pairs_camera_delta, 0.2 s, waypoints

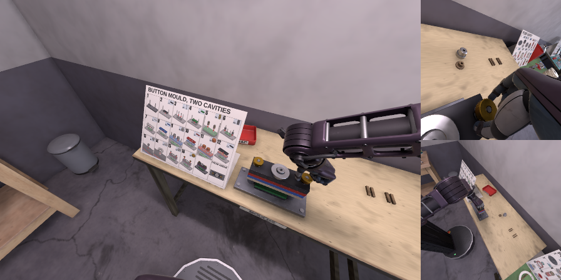R 288 111 459, 2 70 72, 100 -7 5, 22, tips 13 15 105, 12 64 105, 5 36 62, -8 34 55, -18 32 50. Base. Camera 559, 0 -69 -72

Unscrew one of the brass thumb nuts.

position x=+0 y=+0 z=+0 grip=-7 thumb thumb_x=+0 thumb_y=+5 thumb_z=+0 index index_x=+0 index_y=-4 index_z=+0 middle middle_x=+0 middle_y=+0 middle_z=+0 ring ring_x=+0 ring_y=+0 ring_z=+0 little little_x=+0 little_y=+0 little_z=-1 | base forward=+0 left=+0 turn_left=+0.0
